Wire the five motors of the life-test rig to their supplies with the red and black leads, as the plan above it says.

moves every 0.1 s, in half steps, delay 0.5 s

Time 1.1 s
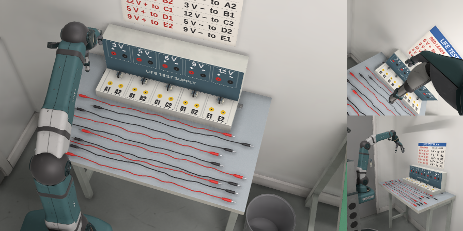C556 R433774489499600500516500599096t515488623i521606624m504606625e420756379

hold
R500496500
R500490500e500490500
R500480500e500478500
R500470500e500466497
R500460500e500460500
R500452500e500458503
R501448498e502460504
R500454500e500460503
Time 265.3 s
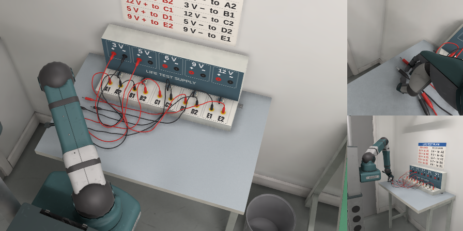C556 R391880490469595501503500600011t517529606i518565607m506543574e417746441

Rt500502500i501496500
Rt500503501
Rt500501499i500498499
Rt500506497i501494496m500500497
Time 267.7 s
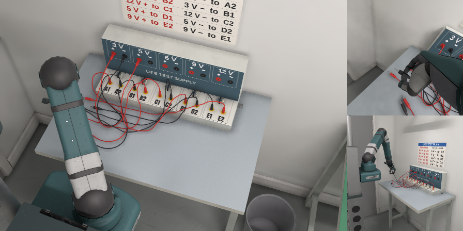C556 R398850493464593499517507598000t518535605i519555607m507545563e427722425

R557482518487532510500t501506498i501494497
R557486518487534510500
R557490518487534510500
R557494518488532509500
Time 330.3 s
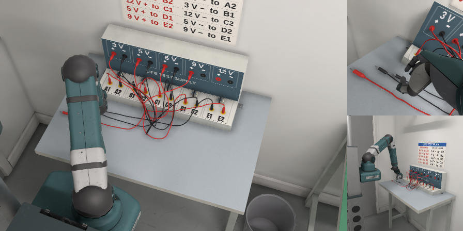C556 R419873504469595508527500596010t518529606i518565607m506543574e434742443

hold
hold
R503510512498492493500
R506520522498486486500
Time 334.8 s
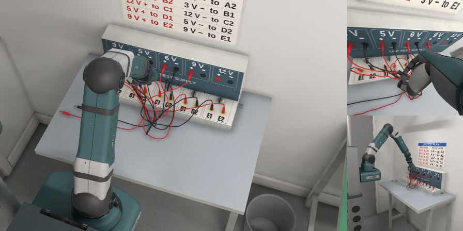C556 R469834504454588510578535552000t519534607i519552609m507545563e456716420

R575498494491532508500
R576496495493532510500
R576494495493534510500
R577494498493534510500
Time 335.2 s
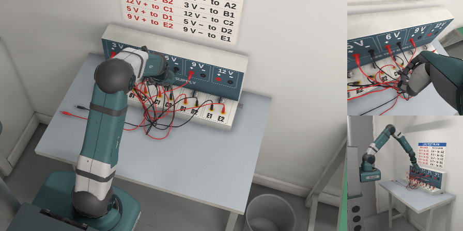C556 R484834504450585517585544529000t519534607i519552609m507545563e462718421

R577500501491532508500
R577510508491530508500
R567528518494526508500
R553544526496518505500
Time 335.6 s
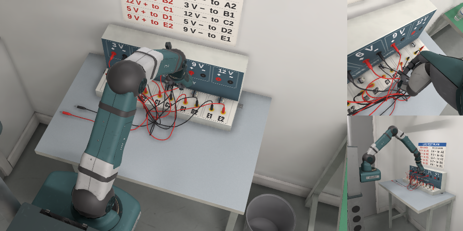C556 R500833503449583524585552504000t519534607i519552609m507545563e469722422

R532548527499508502500
R515540524
R507528518500500500500
R503518510
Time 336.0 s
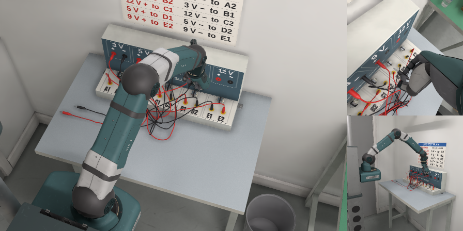C556 R516834504450581531580557481000t519534607i519552609m507545563e477728425

R502510504
hold
hold
hold
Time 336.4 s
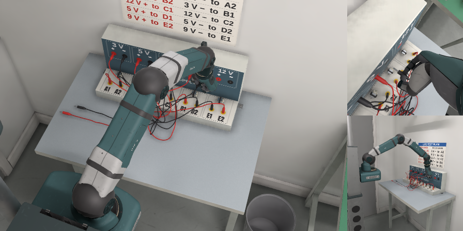C556 R522844510450580532577558475000t519534607i519552609m507545563e483741432

hold
R508500509506498495500
R514502518512494491500
R512502517509496494500
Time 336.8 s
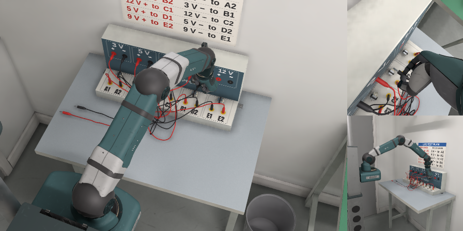C556 R522845510450580532578558475000t519534607i519552609m507545563e483742432

R509500512
R504500508
R502502507
R502500507
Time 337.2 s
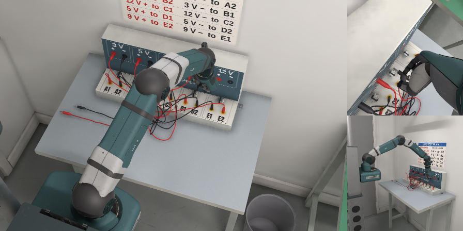C556 R523845512452580534579557478000t519534607i519552609m507545563e483742432

R504498505
R502498504
hold
hold
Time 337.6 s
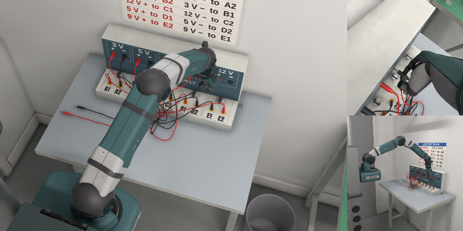C556 R525845514453580536580556480000t519534607i519552609m507545563e484743433

hold
hold
R503500510499506502500t501517490i504482486
R502500517496510505500t501513493i504485490
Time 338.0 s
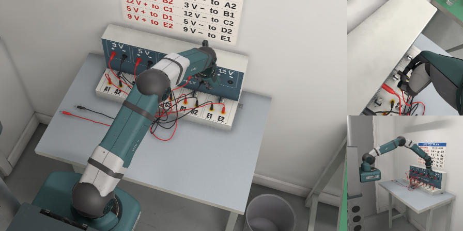C556 R525845515453580536580556480000t519534607i519552609m507545563e484744433

R503500512496508505500t500505498i501494497
R502502501499504502500t501499500i500501500
R494500485t501496500i500503500
R486502472t501495500i500505500
R488502476t499493499i499511498m500499505
Rt499504500i500497499m499499511
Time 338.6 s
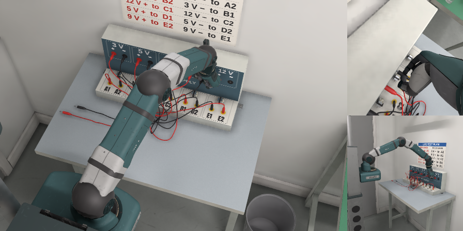C556 R526845517453580537579557477000t518534607i519552609m507545563e484746435

R500500500
R502500504t500504500i501495500
R502498504t500503499i501495499
Rt500503499
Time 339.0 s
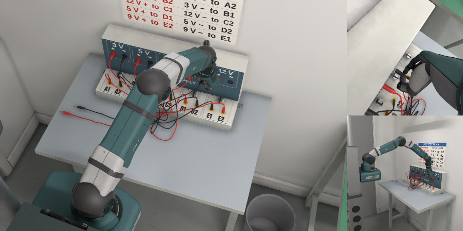C556 R524845514453580537578558475005t519530607i519556609m507545563e484744433

R502500501
Rt500499500i500499499
R502502504t500506496i501493495m500500499
R501502508t502513492i503487490m500500497
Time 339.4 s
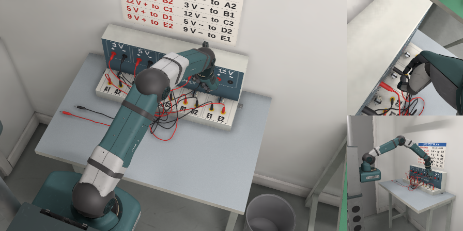C556 R524845513453580537578558475001t518533607i519555609m506543573e484743433

R502500511t503518489i504483488
R505498516m500500497
R506500522t503518489i504482487m500500497
R506500525m500500497
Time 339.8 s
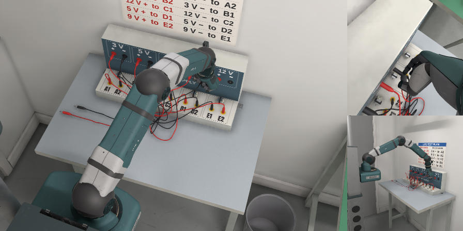C556 R524845514453580537578558475000t518534607i519553609m506543574e484743433

R505498519t503518489m500500497
R505498516
R505498514t504512494i503489491m501500500
R503498512t503502499i500503497m500500502
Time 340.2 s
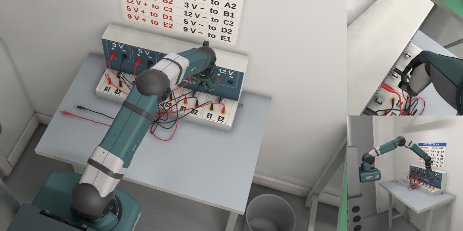C556 R524845514453580537578558475000t517535606i519553608m506544571e484745434

R501498508t503494501i499512499
R502498504t503492502i498514500m500498504
R498502493t502491502i498512501m500499504
R495500486t500496500i499504501m500501505
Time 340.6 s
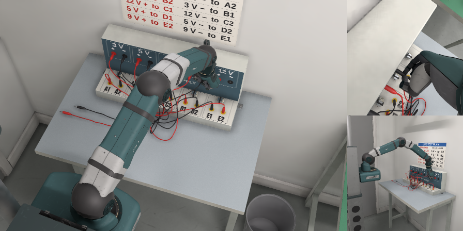C556 R525846516453580537578558475000t515535606i519552608m506544567e484746435

R497498490t500499499
Rt500501499
hold
hold
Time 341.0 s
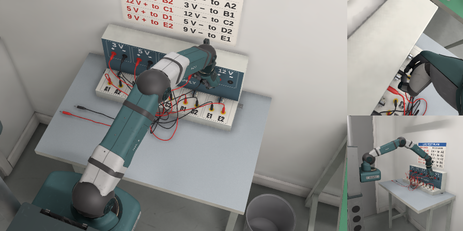C556 R525845517453580537578558475007t517531607i518562607m506543570e484746435

hold
R506486489500502500500t500501500i501498499
R510468477500504500500t500504499i501495498m500500498
R496452462t500501499i500497499m500500499
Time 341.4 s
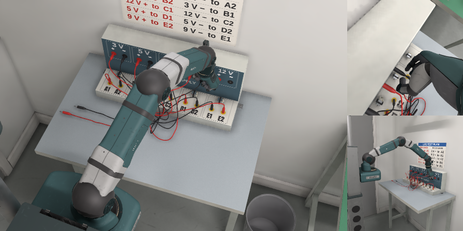C556 R524845515453580537578558475014t517527607i517567608m506544574e484745434

R474446452t500504498i500495498m500500498
R446450449500494500500t500499501i500502501m500500501
R422462451501488498500
R406482461504478495500t500498501
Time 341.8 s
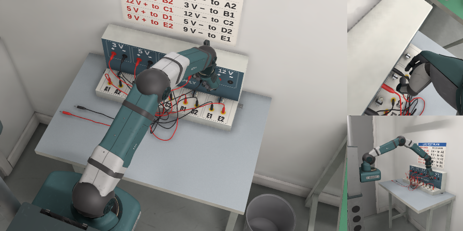C556 R525843514453580538578558474012t518528606i518566608m506544574e484744433

R397498477505470494500
R400510489506466492500
R407516497506464492500
R412518501506464492500
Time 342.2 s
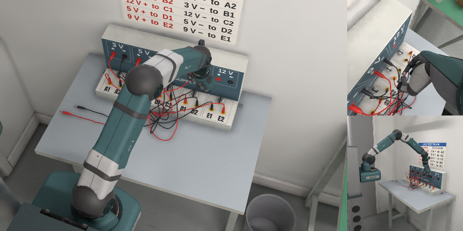C556 R517833504453580538578557476008t518531606i518563607m506544573e479730425

R413520502506466492500
R412518503507466490500
R412516503509464492500
R412516503509466492500
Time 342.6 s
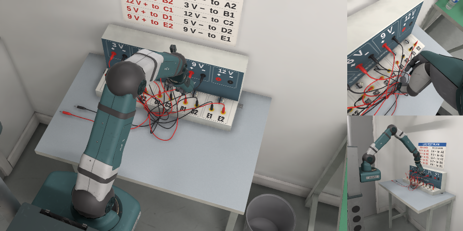C556 R496833499450581531584553497011t518529606i518565608m506544574e469720419

R412518503509466492500
R413518502509466492500
R415518503509466492500
R415518503509466492500
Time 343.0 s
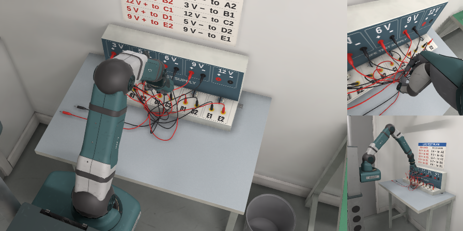C556 R476837499449583520585546526011t518529606i518565608m506544574e460717420

R413520502509466492500
R413518502509466492500
R412518501509466492500
R412518501510466493500
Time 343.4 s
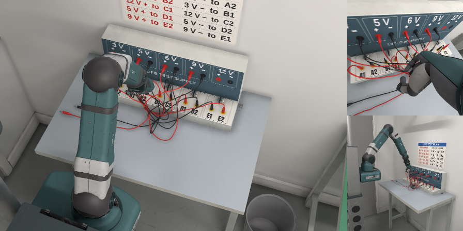C556 R460841499450585513579539547011t518529606i518565608m506544574e455717421

R413518502512466491500
R412518501512466491500
R411518498510466493500
R414516497512466491500
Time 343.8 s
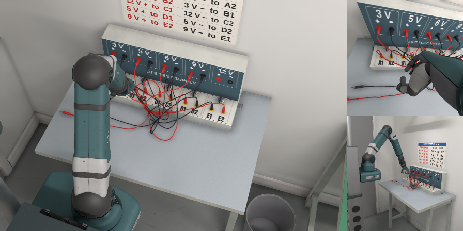C556 R440846500454589505564529571011t518529606i518565608m506544574e446719425

R414516497512466491500
R411518498513466493500
R411520498513468493500
R412534496513468493500
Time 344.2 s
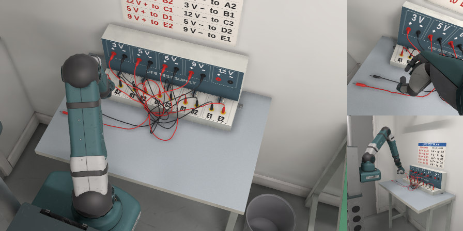C556 R424849500458591502548521585011t518529606i518565608m506544574e440721427

R417548497512470494500
R434562500511478496500
R456574499507486498500
R477572497503492500500
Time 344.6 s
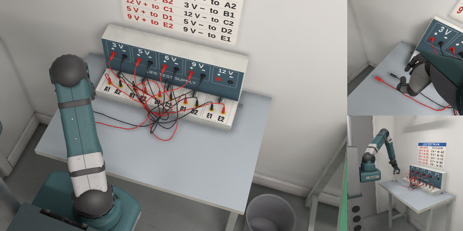C556 R406853500465594500525510596011t518529606i518565608m506544574e431725430

R493560500
R500542500
R501528498
R503514500
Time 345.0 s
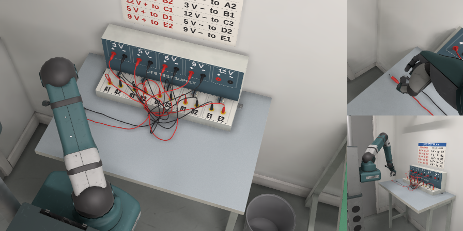C556 R391865500469595501506501600011t518529606i518565608m506544574e422734435

R502506501
R502502501500500500500
hold
hold
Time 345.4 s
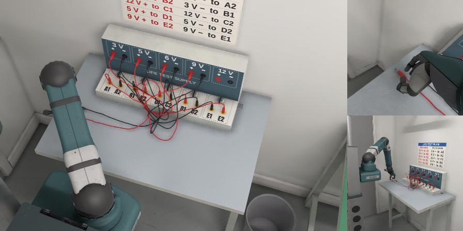C556 R390876500469595501504500600011t518529606i518565608m506544574e418744441

R498510509
R498522516
R499524514
R502520507t500505500i500495500
R503512502
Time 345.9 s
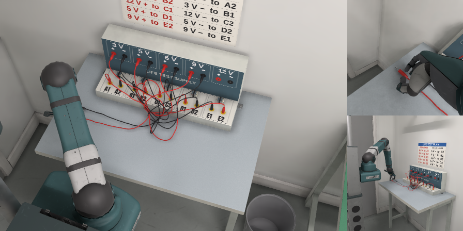C556 R390878500469595501504500600011t518529606i518565608m506544574e418746442

R502508501i500495500
R502508501500500500500i501495500
Ri501495500
Rt500502500
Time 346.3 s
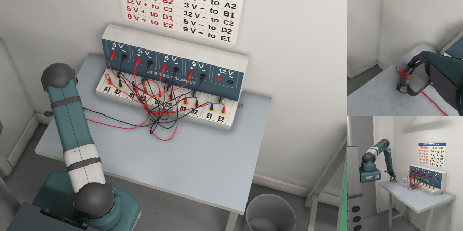C556 R389881502470595501504501600011t518529606i518565608m506544574e418750443

Rt500500499i500499499
Rt500506497i501494497m500500498
Rt501511494i502489494m500500497
Rt501512494i502488494m500500497
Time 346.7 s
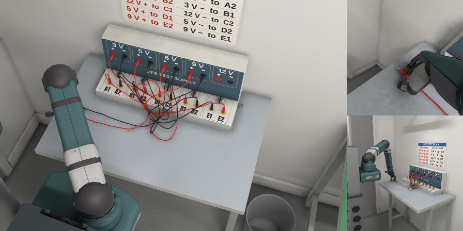C556 R390883503470595502505500600003t518534606i518560608m506544574e418751444

Rt501513495i502488494m500500497
Rm500500497
R500504497t502513494m500500497
R500498497m500500497
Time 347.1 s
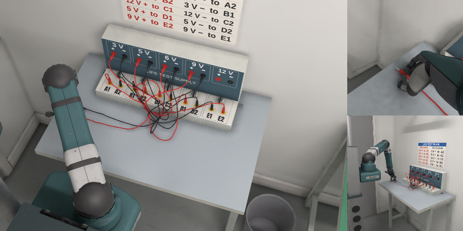C556 R390883503470595502505500600002t518534605i519557607m506544574e418752444

R500488497
R500470497t501511495i502489494m500500497
R500452497t501507497i501493496m500500497
R498426499t501504498i500495497m500500497
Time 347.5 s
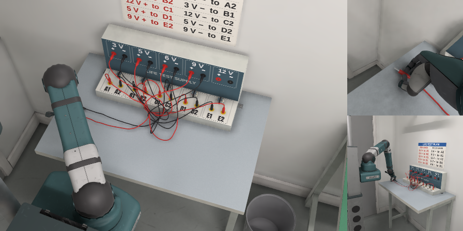C556 R390883503470595502505500600000t518536605i519555607m506544570e418752444

R501406498m500501498
R514398498497504500500t501506497i501494497m500501498
R530400497494510501500t501508496i501493496
R551410499492516504500t502509495i502492495
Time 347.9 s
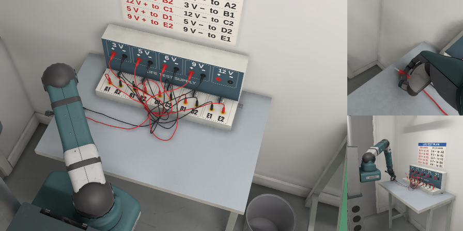C556 R390879503470595501505500600000t518536605i521556607m507544566e419746442

R571424499489524504500t502510495i502490494
R587440498488528506500t502512494i502489493
R597454498488532506500t502513493i502488492
R601462496487534507500
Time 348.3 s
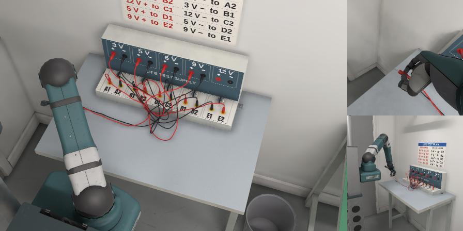C556 R391862502470595501506500600000t518536605i519556607m507545563e422734435

R601468496485534506500t502514493i500486492
R602472498487534507500
R602478498488534506500
R602482498488534506500
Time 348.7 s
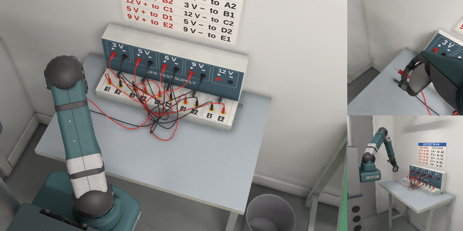C556 R405845502466594500522508597000t518536605i520555607m507545562e431721425

R604486499490534507500
R601494496490534507500
R599498495490534507500
R600500498490536507500
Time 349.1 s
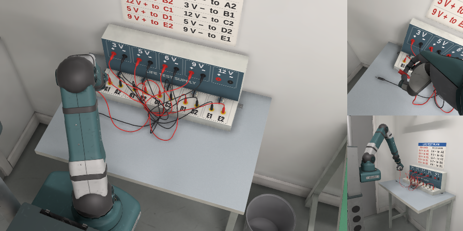C556 R425837501461592501545518587000t518536606i519555608m507545562e440715419

R600500498490536507500
R601500496491534508500
R602500495491534508500
R605500494491534508500
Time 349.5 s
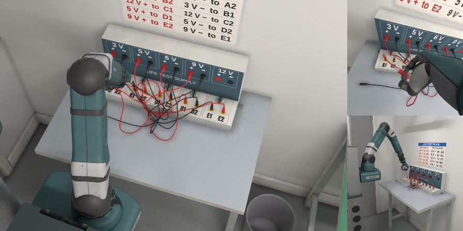C556 R445834500456590504564528572000t518536606i519555608m507545562e447713417

R606500493491534508500
R603500493491534508500
R602498495491534508500
R605496494492534507500
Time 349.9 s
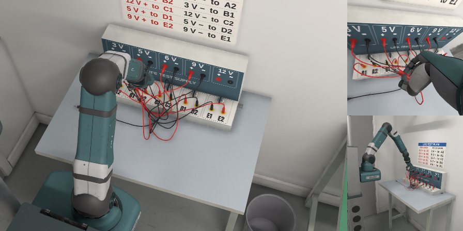C556 R465834499452587510578537550000t518536606i519555608m507545562e455714417

R606494493494534508500t503513493i503488492
R606494490493536510500t503509496i502491495
R606496493493534510500t502510495i502491494
R606498496493532510500t502511494i502489493
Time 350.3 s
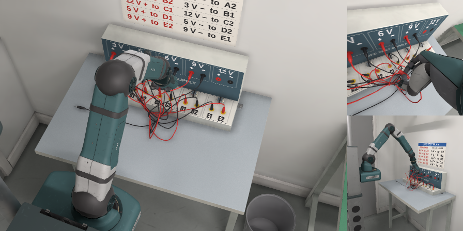C556 R487834498450585517586545526000t518536606i519555608m507545562e464717418

R606504500493532510500t502513493i502488492
R590522513495524506500t502514492i502486491
R569540528496516505500
R541550532
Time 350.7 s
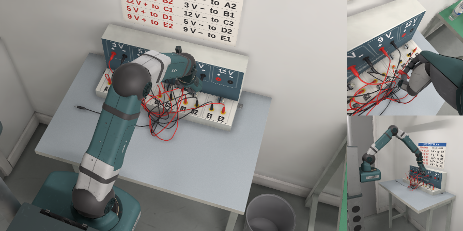C556 R509832497450583525586551500000t518536606i519555608m507545562e473722420

R522548527500504500500i503487491
R511534521
R506522515t502513493i503488492
R502512507t501511494i502490493
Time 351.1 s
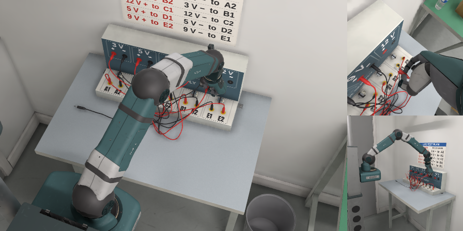C556 R531834498451581532580556478000t519536606i519555608m507545562e485732423

R500504503t501507497i501493496
Rt501506497i501494496
hold
hold
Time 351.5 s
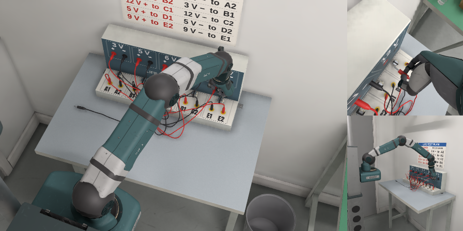C556 R537843504451581533578557474000t519536606i519555608m507545562e490744429

R503502512505494496500
R506504525509492492500
R506504522508494493500
R503502515
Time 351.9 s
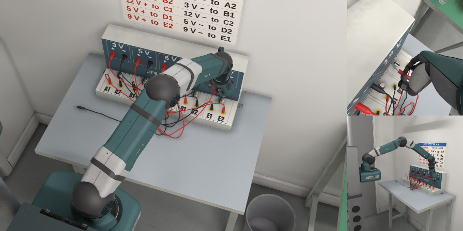C556 R538845505452581533578557474000t519536606i519555608m507545562e490746430

R503498510
R502498507
R501498506
R501496506
